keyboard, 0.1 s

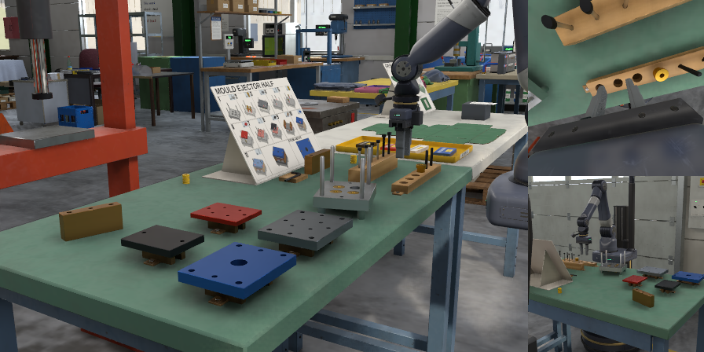R 372 310 1544, 0 100 -1, 54 1 84, 37. Base. Camera 1252, 0 23 97, 100 1 0

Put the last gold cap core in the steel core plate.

> d16 f3 w16
